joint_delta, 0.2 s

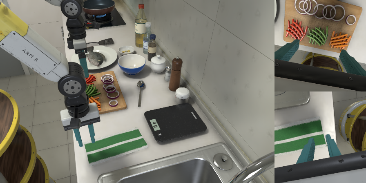R joints -9 29 -14 117 -4 34 86, 533 -185 894, 0 0 -100, -100 -7 0, 31. L joints -7 25 -3 105 -10 52 11, 573 139 985, 0 0 -100, 0 -100 0, 110. Camera 568 -696 1505, 22 74 -63, 96 -29 -1

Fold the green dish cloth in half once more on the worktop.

R503509501500501492498500
